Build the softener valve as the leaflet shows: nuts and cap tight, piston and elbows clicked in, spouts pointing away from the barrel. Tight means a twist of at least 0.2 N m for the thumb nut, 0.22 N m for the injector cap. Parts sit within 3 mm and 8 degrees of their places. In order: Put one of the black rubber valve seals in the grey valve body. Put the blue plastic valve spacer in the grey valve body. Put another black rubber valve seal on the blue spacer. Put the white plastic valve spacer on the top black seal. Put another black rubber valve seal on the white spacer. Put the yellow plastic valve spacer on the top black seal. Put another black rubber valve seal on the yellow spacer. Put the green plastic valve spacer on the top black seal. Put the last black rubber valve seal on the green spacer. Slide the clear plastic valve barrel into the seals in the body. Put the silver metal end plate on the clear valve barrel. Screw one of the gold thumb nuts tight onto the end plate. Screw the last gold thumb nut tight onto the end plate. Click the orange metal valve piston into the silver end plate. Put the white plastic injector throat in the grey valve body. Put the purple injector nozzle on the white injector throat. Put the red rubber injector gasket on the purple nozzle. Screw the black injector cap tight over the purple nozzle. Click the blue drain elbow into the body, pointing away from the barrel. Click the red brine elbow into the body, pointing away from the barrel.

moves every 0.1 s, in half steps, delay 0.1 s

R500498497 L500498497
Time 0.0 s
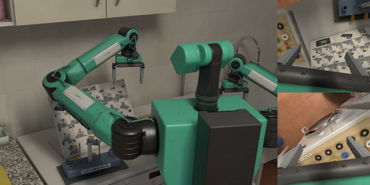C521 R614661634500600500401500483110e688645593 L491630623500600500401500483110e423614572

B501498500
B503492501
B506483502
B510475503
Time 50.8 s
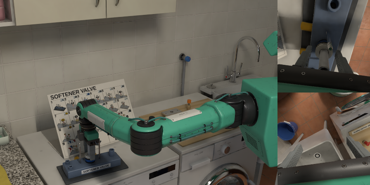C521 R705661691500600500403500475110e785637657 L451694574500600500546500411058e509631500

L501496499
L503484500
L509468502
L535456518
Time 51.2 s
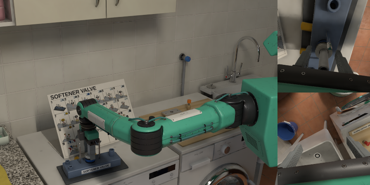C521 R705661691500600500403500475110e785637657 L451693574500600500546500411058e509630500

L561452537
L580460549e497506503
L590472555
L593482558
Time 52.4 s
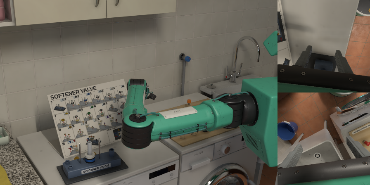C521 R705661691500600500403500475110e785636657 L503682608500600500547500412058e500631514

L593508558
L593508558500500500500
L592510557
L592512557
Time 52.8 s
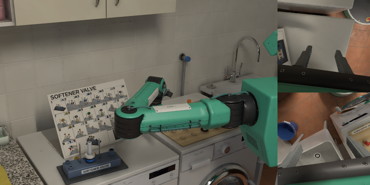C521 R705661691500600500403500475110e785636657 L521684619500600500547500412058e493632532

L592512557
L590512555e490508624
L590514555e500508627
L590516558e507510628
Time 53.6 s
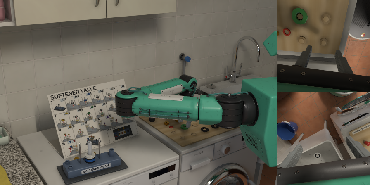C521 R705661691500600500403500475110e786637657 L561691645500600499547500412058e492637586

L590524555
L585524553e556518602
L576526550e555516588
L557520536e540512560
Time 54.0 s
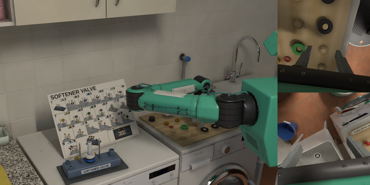C521 R705661691500600500403500475110e786636657 L581696658500600499547499412058e503641611

L535514521
L515504508
hold
hold
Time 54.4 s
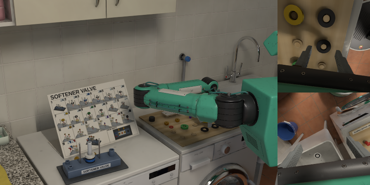C521 R705661691500600500403500475110e786636657 L592700665500600499547500412058e510643620

hold
L499500499
hold
L497500497
L496500496
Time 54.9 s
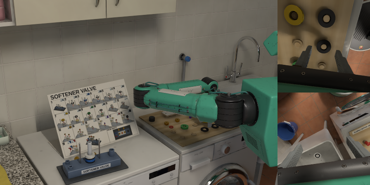C521 R705661691500600500403500475110e786636657 L592700665500600500547500412058e509643620

L497500497
hold
hold
L500508497
L500516497
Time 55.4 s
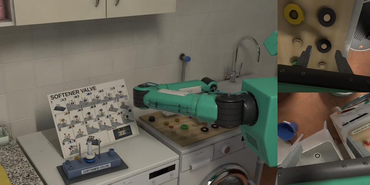C521 R705661691500600500403500475110e786636657 L591701665500600500547500412058e509643620

L500526497
L499532499
L499526499
L500514497
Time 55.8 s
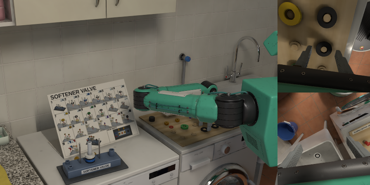C521 R705661691500600500403500475110e786636657 L591705665500600500547500412058e509646619

L500506497
hold
hold
L500498497500500500471
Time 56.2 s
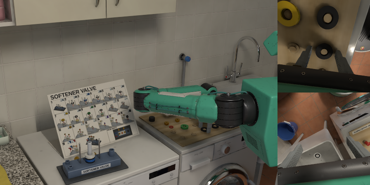C521 R705661691500600500403500475110e786636657 L591708665500600500547500412058e510647619

hold
hold
hold
L499496499
L499484499
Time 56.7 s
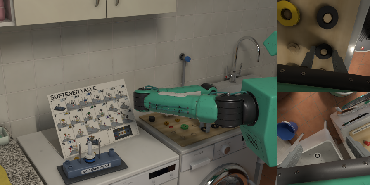C521 R705661691500600500403500475110e786636657 L591708665500600500547500412041e510647619

L496470496
L479450484
L459434471
L441430457
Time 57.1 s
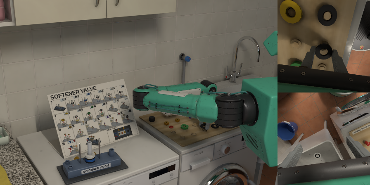C521 R705661691500600500403500475110e786636657 L589702664500600500547500412041e508644617

L430436449
L424446447
L420452446e454472402
L418458444e460474396
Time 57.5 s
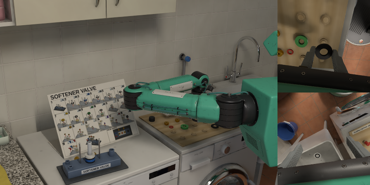C521 R705661691500600500403500475110e786636657 L575688654500600500547500412041e498637601

L417460446e467480394
L417464443e474488392
L417466443500500500500e482490386
L415470442
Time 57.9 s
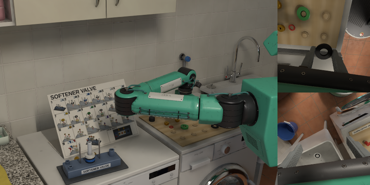C521 R705661691500600500403500475110e786637657 L556680642500600500547500412041e490633577

L415472442
L414474443
L414476443
L414476443
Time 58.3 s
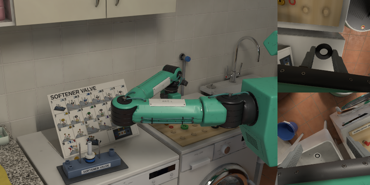C521 R705661691500600500403500475110e786636657 L540674632501600500547500411041e489631550

L414478443
L414480440
L414482440e525506420
L412484442501500501500e526508427
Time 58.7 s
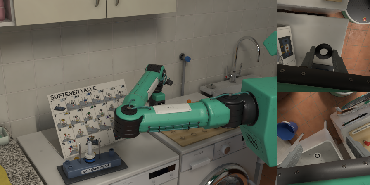C521 R705661691500600500403500475110e786636657 L520669619501600500547500412041e494631529

L412484442e527508435
L412486442e526504445
L412488442e525504455
L412490442e522504461
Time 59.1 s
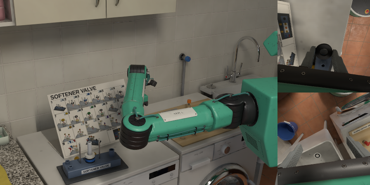C521 R705661691500600500403500475110e785637657 L498666605501600501547500411041e500633513

L412492442
Re499498501 L414494440e520486469
L412494442e516482477
L412498442
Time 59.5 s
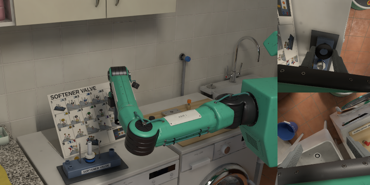C521 R705661691500600500403500475110e785636657 L479664592501600500547500411041e505632505

L414502443500500503500
L415506444
L424508450e500498500
L445508463e499504501
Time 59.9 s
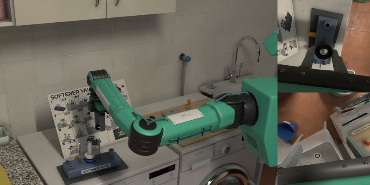C521 R705661691500600500403500475110e786636657 L459665580501600500546500411041e508630501

L466506477
L487502491
hold
L503498500
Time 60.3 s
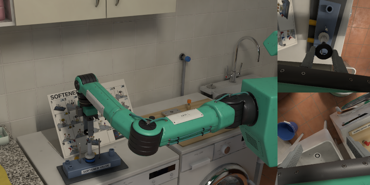C521 R705661691500600500403500475110e786636657 L451667574500600500547500411041e508630501

hold
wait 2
L504496498
L506494500
hold
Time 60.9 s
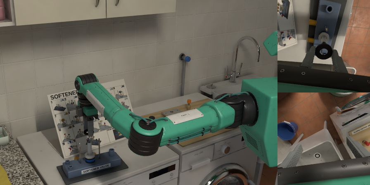C521 R705661691500600500403500475110e785636657 L451667574500600500547500411041e508630501

hold
hold
L501508499
L501520499
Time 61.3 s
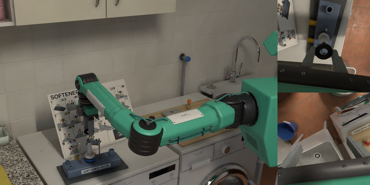C521 R705661691500600500403500475110e786636657 L451667574500600500547500411041e508630501

L501536499
L503546500
L504538498
L503526497
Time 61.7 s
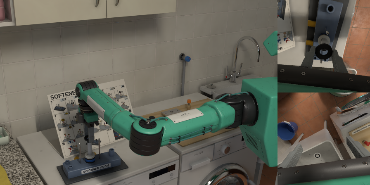C521 R705661691500600500403500475110e786636657 L451675574500600500546500411041e508630501

L503516497e499506501
L501510499
L501504499
L501500499
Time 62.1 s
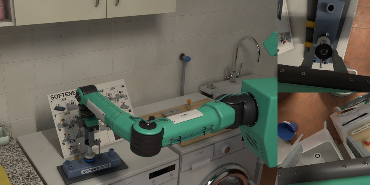C521 R705661691500600500403500475110e785637657 L451679574500600500546500411041e509631500

hold
hold
L503510500
L503524500
L503542500
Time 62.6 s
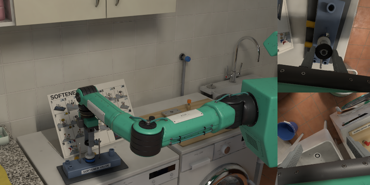C521 R705661691500600500403500475110e785637657 L451680574500600500546500411041e509631500

L501552499
L501544499
Re500500500 L501526499501500501517e500508500
L503510497
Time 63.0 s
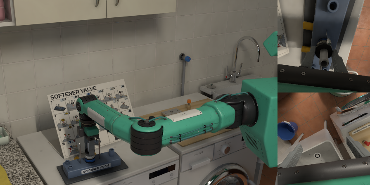C521 R705661691500600500403500475110e785637657 L451690574500600500546500411041e509630500

L503500497
L501498499500500500500
L503496500
L506484500
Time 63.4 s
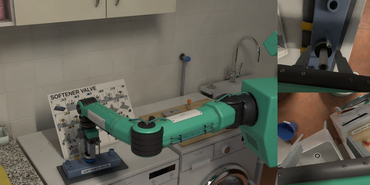C521 R705661691500600500403500475110e785637657 L451692574500600500546500411058e509631500

L514470499
L539460508
L566454522500498500500e509502487
L584460536e505502494
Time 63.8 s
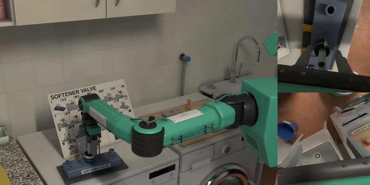C521 R705661691500600500403500475110e785637657 L453688574500600500546500411058e510631499

L589468548500496500500e497502503
L592478557e488504516
L591484561500498497500
L588492561500496497500
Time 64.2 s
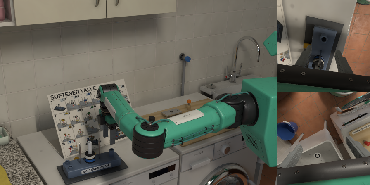C521 R705661691500600500403500475110e785636657 L473680585499600500548501413058e510631499

L588494564
L587496565e468504547
L584498566500498500500e464510557
L585500567500496500500
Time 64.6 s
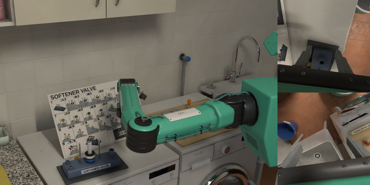C521 R705661691500600500403500475110e785636657 L492679599500600500550500413058e504631507

L585502567
L584502566501498499500
L582504567501496499500
L582506567
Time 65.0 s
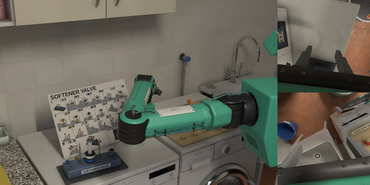C521 R705661691500600500403500475110e785636657 L510680614499600500552500415058e496631522

L581508569499498499500
L580508567
L580508567501498499500
L581508569503496500500e490506615
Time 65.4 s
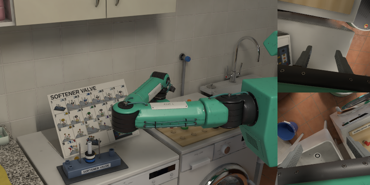C521 R705661691500600500403500475110e786636657 L526681628500600499554499416058e490633545

L580510567e498502620
L580512567500498500500
L580514570500496500500
L578514569
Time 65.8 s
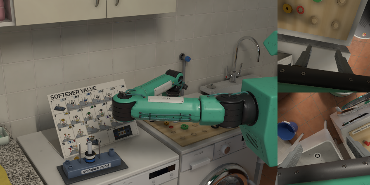C521 R705661691500600500403500475110e786636657 L546684645500600500556500417058e489634571

L580514567501498499500
L580516567501498499500e535510607
Re497504503 L578518569501498499500e543506607
L578518569501498501500
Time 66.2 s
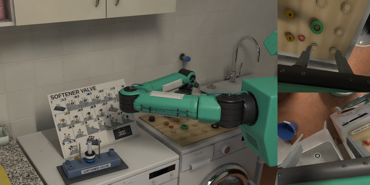C521 R705661691500600500403500475110e786636657 L563688661500600499558500418058e496637596

L577520567501496501500
L578520569
L577524564501498499500
L574524562501498499500
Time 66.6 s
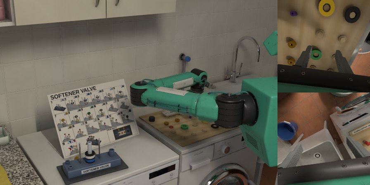C521 R705661691500600500403500475110e786637657 L581693676499600500560500420058e508639618

L566524555501498499500
L549520542
L529514524503498500500
L512506508
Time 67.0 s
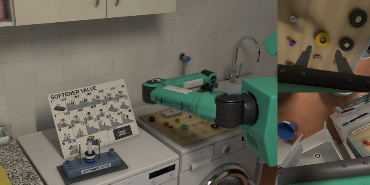C521 R706661691500600500403500475110e786637657 L595698688500600499561499420058e520643632

L501500501
hold
hold
hold
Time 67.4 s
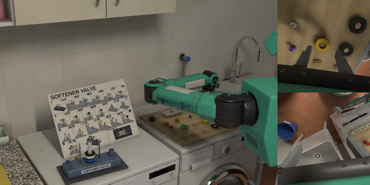C521 R705661691500600500403500475110e786636657 L597699690500600500561500421058e522643633

hold
L496498496
hold
hold
hold
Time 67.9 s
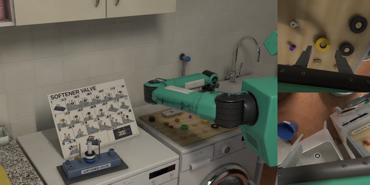C521 R705661691500600500403500475110e786637657 L597699690500600500561500421058e521643633

L499508501
L500518506
L502530504
L500536500
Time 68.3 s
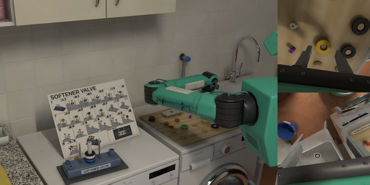C521 R705661691500600500403500475110e786637657 L597702691500600500561500421058e522644633

L499530499
L497518497500500500500
L499506499
hold
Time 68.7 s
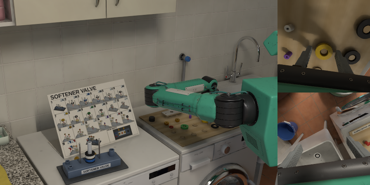C521 R705661691500600500403500475110e786637657 L597708691500600500561500421058e522647633

hold
L500498497500500500471
hold
hold
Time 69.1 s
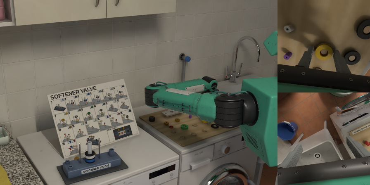C521 R705661691500600500403500475110e786637657 L597708691500600500561500421041e523647633

hold
L497496497
L497484497e499486501
L493466493
L478444480500502500500
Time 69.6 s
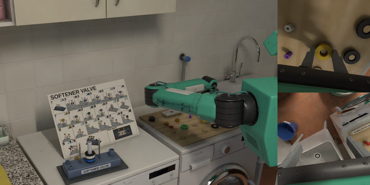C521 R705661691500600500403500475110e786637657 L597708691500600500561500421041e522646634

L459430462
L441430449500502500500
L431436442500504500500
L425444437
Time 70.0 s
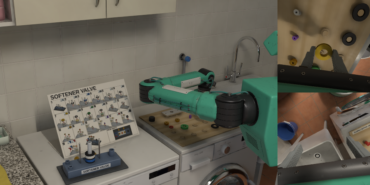C521 R705661691500600500403500475110e786636657 L589693684500600501560501420041e514639626

L422452434497502500500
L420458433497502500500
L419460431500504500500
L418464430500504500500
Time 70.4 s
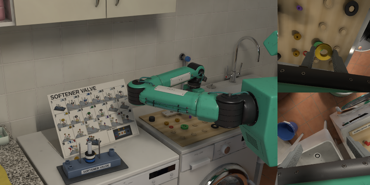C521 R705661691500600500403500475110e786637657 L572683671500600500558500419041e501635609

L416468432
Re497500503 L418470430497502500500e467486397
L418472430e471486392
L416474432500504500500
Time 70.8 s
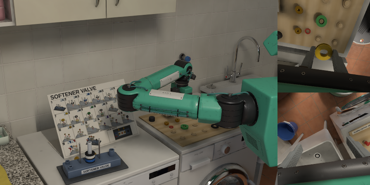C521 R705661691500600500403500475110e786636657 L554675656500600500557500418041e492632586

L416476429
L416478429500502500500
L418480430499502501500
L416480432499504501500
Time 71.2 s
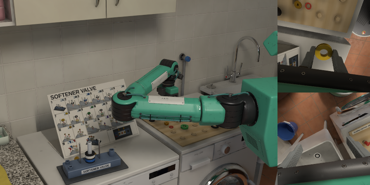C521 R705661691500600500403500475110e786636657 L535670641501600501555500416041e489631560

L416482432
L415484430500502500500
L415484430500502500500
L418486430499502501500
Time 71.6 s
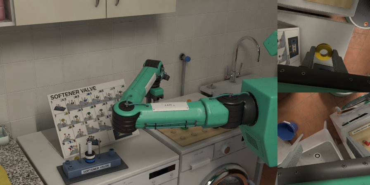C521 R705661691500600500403500475110e786636657 L516666626501600500553500415041e491631538

L418488430499504501500e523506424
L415488430e525508431
L415490430501502501500e524506438
L415492430e527504444
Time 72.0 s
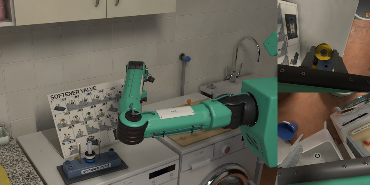C521 R705661691500600500403500475110e785637657 L499664613501600500551500414041e497632520

L416494429499504501500e526506454
L418496430499504501500
Re499498501 L416498432e522488464
L415502430499502501500e523470466
